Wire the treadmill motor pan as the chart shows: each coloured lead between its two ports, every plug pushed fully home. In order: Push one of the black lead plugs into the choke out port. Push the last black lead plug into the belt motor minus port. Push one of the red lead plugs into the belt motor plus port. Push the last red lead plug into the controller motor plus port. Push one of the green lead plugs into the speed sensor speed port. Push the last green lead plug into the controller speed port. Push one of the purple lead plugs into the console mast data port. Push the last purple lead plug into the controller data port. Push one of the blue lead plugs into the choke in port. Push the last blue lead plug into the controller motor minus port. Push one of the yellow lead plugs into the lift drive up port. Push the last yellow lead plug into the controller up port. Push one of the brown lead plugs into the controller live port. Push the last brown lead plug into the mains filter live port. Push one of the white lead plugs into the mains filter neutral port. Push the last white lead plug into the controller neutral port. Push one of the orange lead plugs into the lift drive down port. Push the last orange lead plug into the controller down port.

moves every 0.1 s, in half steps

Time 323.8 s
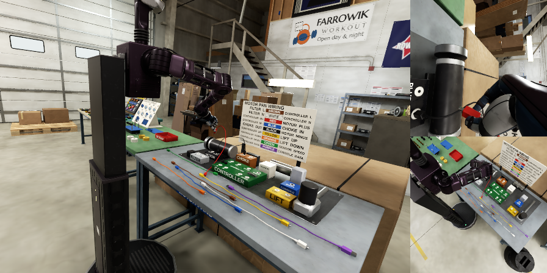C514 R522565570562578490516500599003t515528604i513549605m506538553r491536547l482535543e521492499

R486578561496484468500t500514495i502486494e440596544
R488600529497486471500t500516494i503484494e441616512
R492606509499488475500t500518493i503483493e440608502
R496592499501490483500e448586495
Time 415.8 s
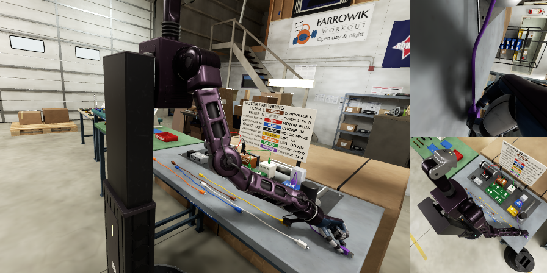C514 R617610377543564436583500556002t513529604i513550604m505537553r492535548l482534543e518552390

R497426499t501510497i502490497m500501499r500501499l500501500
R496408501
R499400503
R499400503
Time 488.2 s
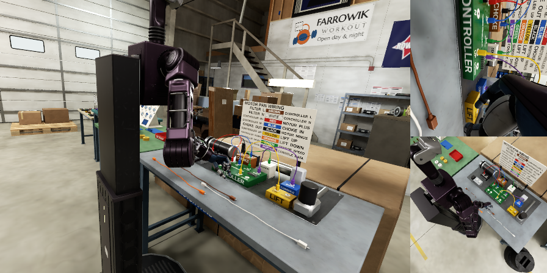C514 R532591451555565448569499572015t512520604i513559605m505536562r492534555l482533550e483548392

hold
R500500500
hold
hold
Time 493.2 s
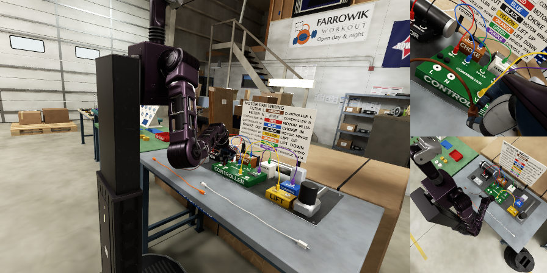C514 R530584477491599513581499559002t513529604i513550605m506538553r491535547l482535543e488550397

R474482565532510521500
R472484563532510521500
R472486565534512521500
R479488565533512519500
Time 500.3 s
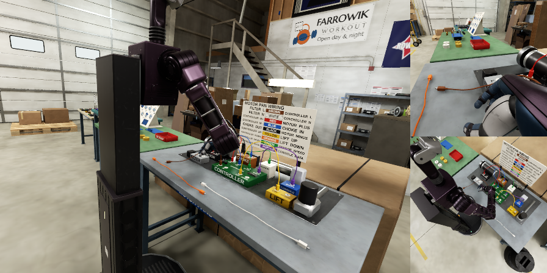C514 R501588510437577490483499599015t513520604i513559605m505536563r491534556l482533550e523545427

R477506528497462499500
R479506526499464498500e509490570
R486504517500476500500e510490545
hold
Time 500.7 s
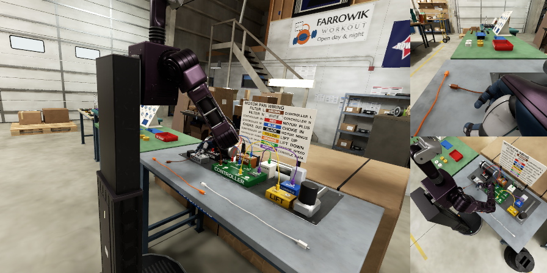C514 R497589514441577475461499592015t513520604i513559605m505536563r491534556l482533550e525543441

hold
hold
hold
hold
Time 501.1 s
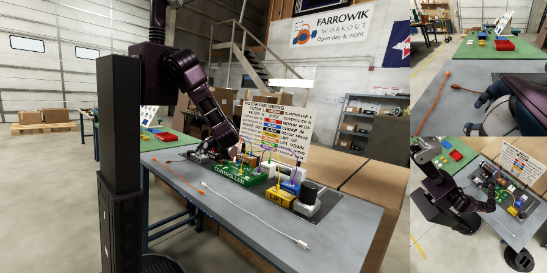C514 R497589514441577475460499592015t513520604i513559605m505536563r491534556l482533550e525543441

hold
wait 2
R496502501 B500504500
B499515500
R495500504 B498531500
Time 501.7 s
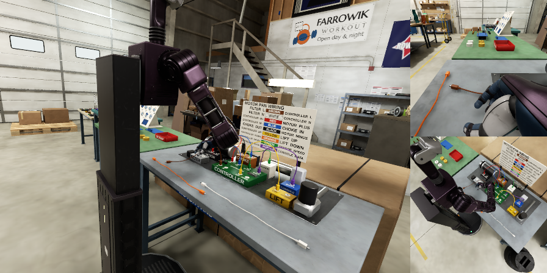C514 R496589515441577476460499592015t513520604i513559605m505536563r491534556l482533550e523543443

B498545500
B497554500
B497556500
B497550500
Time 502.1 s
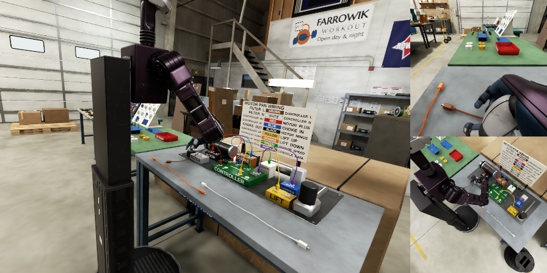C514 R480589533441577475460499592015t513520604i513559605m505536563r491534556l482533550e509543459

B498541500
B499527500
hold
hold
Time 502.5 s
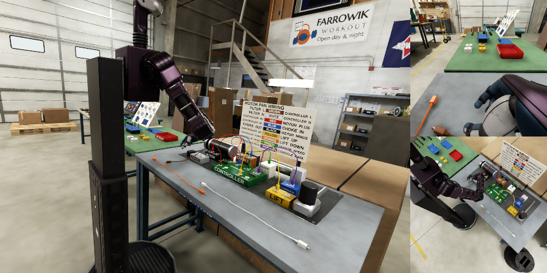C514 R472589542441577475460500592015t513520604i513559605m505536563r491534556l482533550e501543467

hold
hold
hold
hold
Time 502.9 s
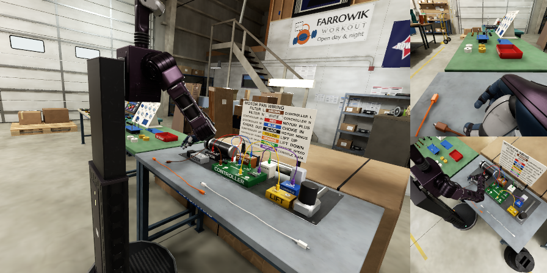C514 R474589540441577475460499592015t513520604i513559605m505536563r491534556l482533550e501543467

hold
hold
R473522487
R447546477
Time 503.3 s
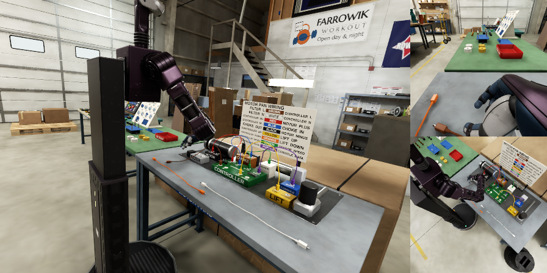C514 R472590540441577475460499592015t513520604i513559605m505536563r491534556l482533550e500544466

R428566470498502501500
R428572472
R440568475
R457558482
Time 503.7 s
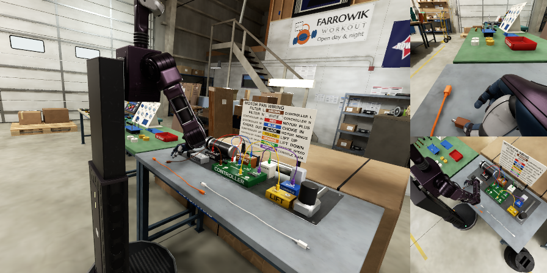C514 R458604534440576475461500592015t513520604i513559605m505536563r491534556l482533550e492550462

R474546489
R486532494
R493518498
R497506499500500500500
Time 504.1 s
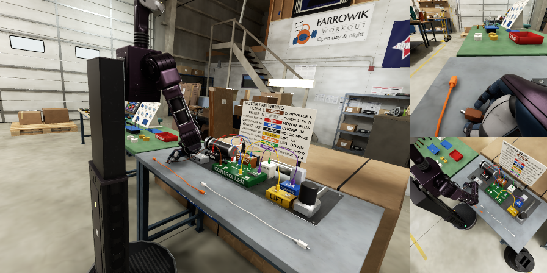C514 R455611532440576475461500592015t513520604i513559605m505536563r491534556l482533550e488552463

hold
hold
R499500503
Rt500504500i500495500
R497500505
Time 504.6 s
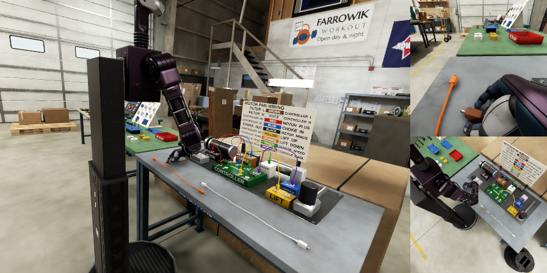C514 R455611532440576475461499592014t513521604i513558605m505536563r491534556l482533550e488552463

R497502505i500495500
Rt500503500i500495500
Rt499503500i500495500
Rt499503500i500494500
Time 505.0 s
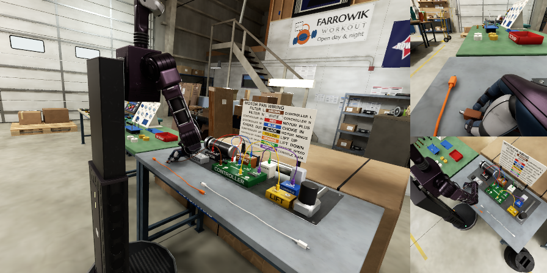C514 R455611533440576475461499592007t513525604i513552606m505536563r491534556l482533550e488552463

Rt499503500i500494499
Rt499504500i500494500
Rt499501500i500497499
R498502501500500500500t500507498i501492497m500500498r500500499l500500499
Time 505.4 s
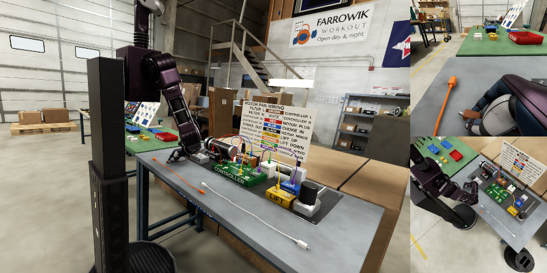C514 R455611533440576475461499592004t513526605i513548606m505536563r491534556l482533550e488552463

Rt500513495i502487494m500500497r500500497l501500498
Rt501515495i503486494
Rt500515495m500500497l501501498
R498494501t500510497i502491497m500500497r500500498l501500498
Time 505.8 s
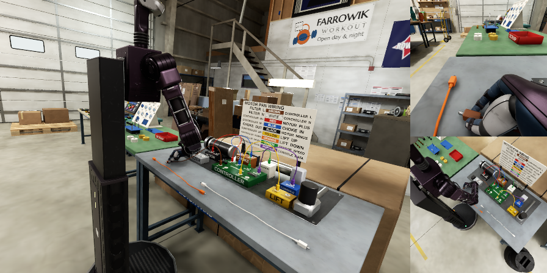C514 R455612533440576475461499592003t514526604i515547605m505536560r492534553l482533548e488552463

R499470503t499508498i500492498r500500498
R503444503503502495500t501507498i500494498m500500497r500500498l500500498
R516420505507506483500i500493498r500500498
R529412506511510474500t502508498i501492497m500500498r500500498
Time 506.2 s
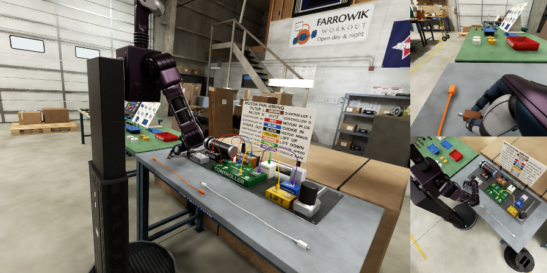C514 R456602533444580478463499593003t513526604i514548606m505537556r492534551l482533546e492550459

R536420508513510469500t502510497i501490496m500500498r500501498l500501499
R539432511513508467500t502511497i502489496r500501498l500501498
R542440512512508465500t502512496i502488495m500501498
R544444513511508463500t502514496i502487495r500501498
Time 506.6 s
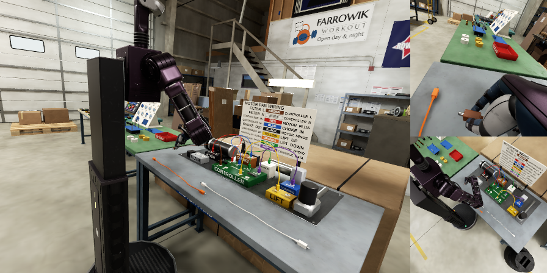C514 R465587535463592489469499595003t513527604i514547606m505537554r492535549l482534544e499545453

R544450513511508463500i502486494l500501499
R543454516510506465500
R543458516510506465500t501510497i501491497m500500499r500501499
R544462520510506463500t501506498i499494498r500501500
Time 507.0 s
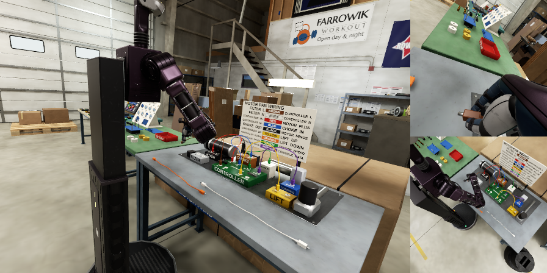C514 R475578538487599498474499596003t513527604i515547605m505538553r492535547l482535543e503543453

R541468523509506462500m500500501l500500501
R538472528509506462500r500500501
R537478530509506462500t501508498i501493498
R536480535510506463500t501507498i501494498m500500501r500499501l501499501
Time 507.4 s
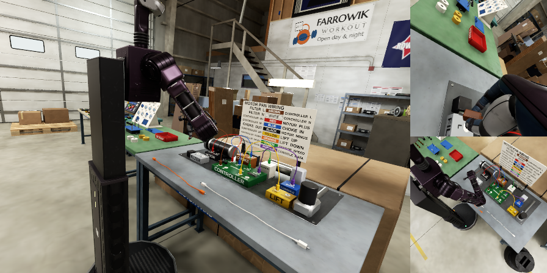C514 R485572544514599504478499597004t513526604i513548606m505538554r492536548l481535544e504542457

R533486538508506464500t501508498i501493497
R533492540507506462500t501506499i501493498
R530502543507506462500t501507499
R528514542507506462500t501509498i501491497
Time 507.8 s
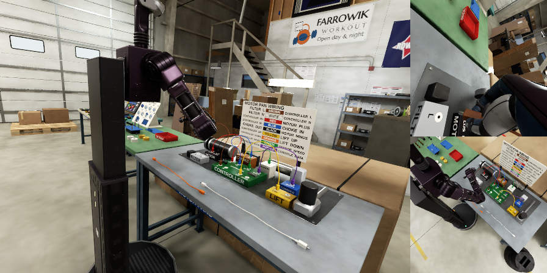C514 R493570551539592508482499598004t514526604i513548606m505538554r492535549l482534544e503542464

R521528533507506462500t501510497i502490496m500500499r499501499l500501499
R512540526506506460500t501511496i502488495
R503550516506504460500t501513496i502487495
R496556508505504463500t501514495i502486495m500500499
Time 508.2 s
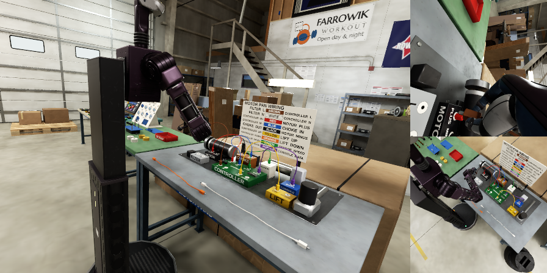C514 R497577557562578509486500599003t514527604i513547605m505538554r491536548l482535543e497546468

R492562500504504467500r500500499
R491566499504502474500
R494562500e475512500
R496552499501500496500t501511496i502488495e486506502
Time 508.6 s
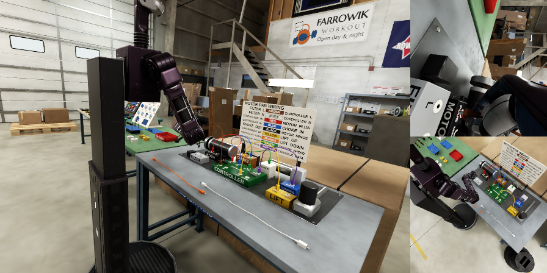C514 R497589557575565510487499599003t514527604i513548606m505538553r491536547l482535543e490550468

R498530501t501512496i502486494
R498510501500500500500t501511497i502488495
R498500501t500508498i501493497
Rt501506498i501494498m500500501
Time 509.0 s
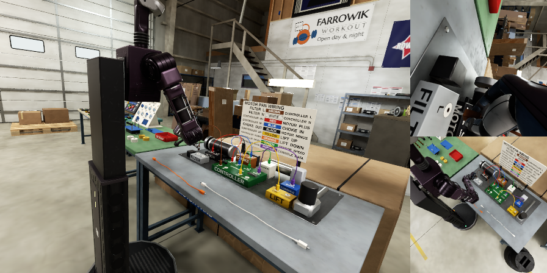C514 R497592557575565510487499599004t514527604i513547605m505538553r491536547l482535543e489551468

Rr500500501
Rl500499501
Rt500506499m500500501
R500500500
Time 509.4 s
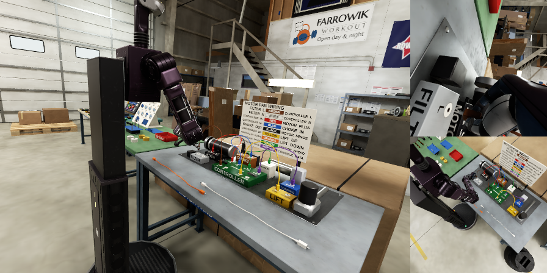C514 R497592557575565510487499599004t514527604i513548606m505538554r491536548l482534544e489551468

hold
hold
hold
Rt500508498i501492498r500500501
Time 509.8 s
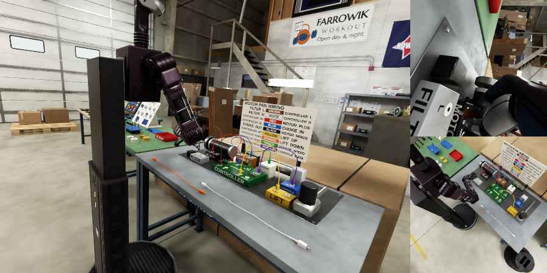C514 R497592557575565510487499599004t514526604i513548605m505538555r491536548l482534544e489550468

Rt500509497i501491497r501500500
Rm500500499r500500499l500501499
Rt501509497
hold
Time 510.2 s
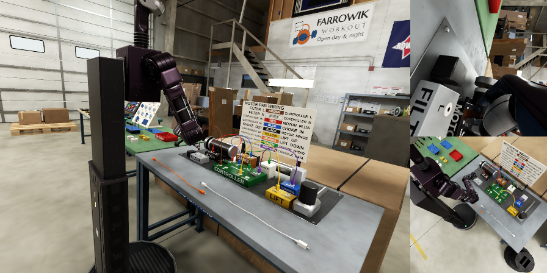C514 R497592557575565510487499599004t513527604i513548606m505538554r492536548l481535543e489550468

hold
R500504500508500500500
R501510497515500502500
R503514495518500503500
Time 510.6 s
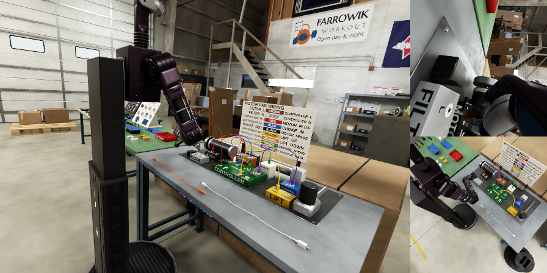C514 R497593557575565513487494599004t514527604i513548606m505538554r491536548l481535543e489551466

R501514496517500501500
R499514498511500501500
R498514501
R501514502
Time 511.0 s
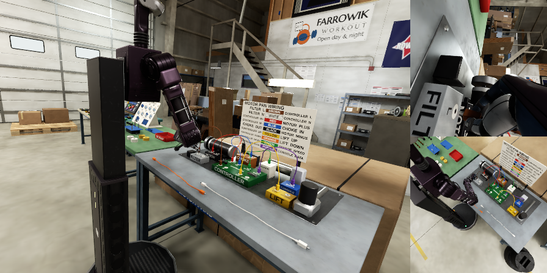C514 R498596556574564518488486598004t514527604i513548606m505538554r491536548l481535543e487552464

R498512501
R500510500
R498508501
Rt501510497i502489496m500500499r500501499
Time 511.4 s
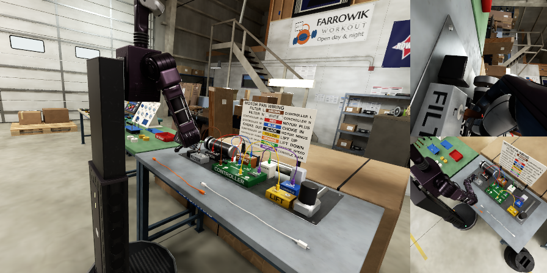C514 R498598556574564518488486598003t513527604i513548606m505538554r491536548l481535543e486552464

Rt501512497i502487496
R501504502t502514496i503485495
Rt502516495i503483493
Rt503517494i503481492
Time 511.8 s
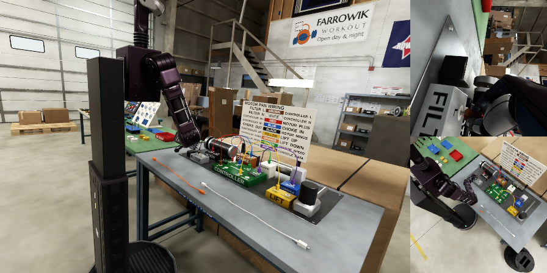C514 R498598557574564518488486598002t512528604i514548606m505538553r491536547l481535543e486552464

Rt503518493i503479490
hold
hold
Rt504518493
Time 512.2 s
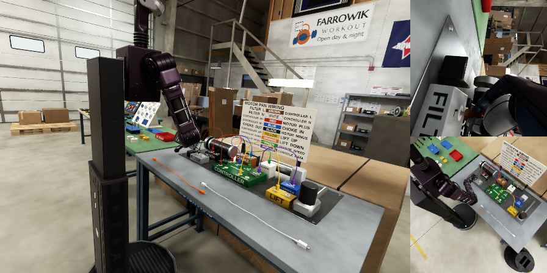C514 R498598557574564518488486598002t512528604i513547606m505538553r491536547l481535543e486552464

hold
hold
hold
hold
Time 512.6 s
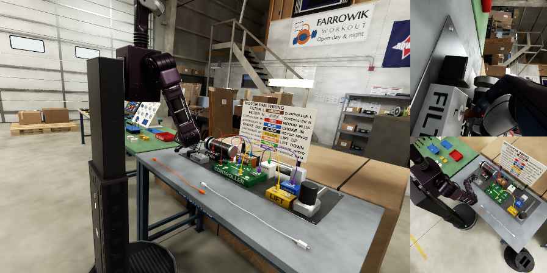C514 R498598557574564518488486598002t512528604i513547606m505538553r491536547l481535543e486552464

hold
R499506498t504521492i504478490
R497510499t505522491i505477489
R497514499
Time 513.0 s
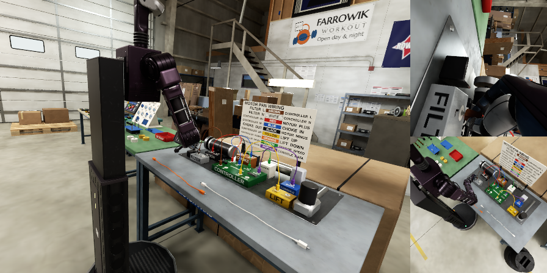C514 R497599556574564519488486598002t512528604i513548606m505538553r491536547l481535543e486552464

R497514499t505522491i505476488
R499516498
R501518497
R503520497
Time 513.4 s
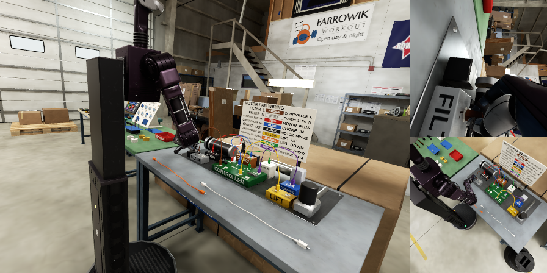C514 R497600556575564519487486598002t511529604i513548606m505538553r491536547l481535543e485553464

R503518497
hold
hold
Rt508520492
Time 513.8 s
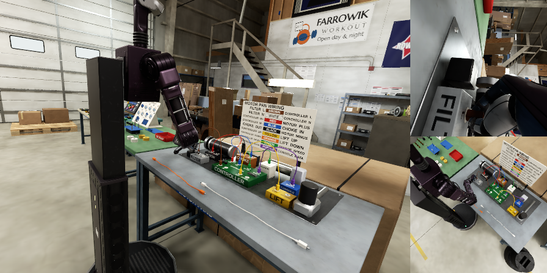C514 R497600556575564519487486598001t511529603i513548606m505538553r491536547l481535543e485553464

hold
hold
hold
hold
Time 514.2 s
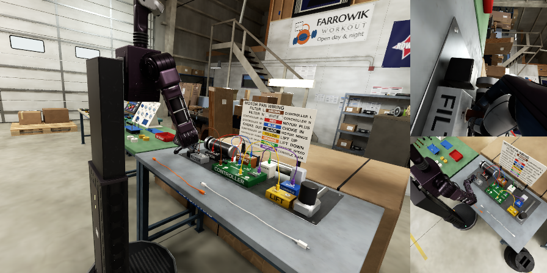C514 R497600556575564519487486598001t511529603i513548606m505538553r491536547l481535543e485553464

hold
R503514497496500501500i505477489
R504510499483500499500t504510497i502488496
R502506499472502496500t500499500i500501500
R489496497476502497500t500497500i500502500
